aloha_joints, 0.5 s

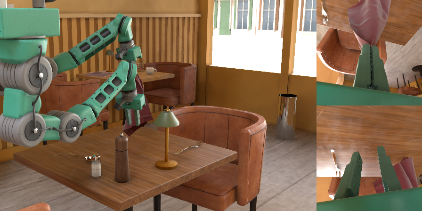R joints -10 -10 75 52 48 -125 33, 545 -121 889, 27 11 -96, -38 92 0, 28. L joints -22 58 33 31 123 135 149, 661 -6 1070, 30 0 -95, 0 100 0, 1. Torso joints 193. Base. Camera -609 -1350 1351, 71 67 -22, 69 -73 0
[-0.390, 1.020, 0.575, 0.539, 2.146, 2.351, 2.609, 0.01, -0.181, -0.168, 1.308, 0.904, 0.829, -2.184, 0.575, 0.27, 0.193, 0.000, 0.000, 0.000]

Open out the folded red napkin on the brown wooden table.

[-0.390, 1.020, 0.574, 0.539, 2.146, 2.351, 2.609, 0.00, -0.181, -0.168, 1.308, 0.904, 0.829, -2.184, 0.575, 0.27, 0.193, 0.000, 0.000, 0.000]
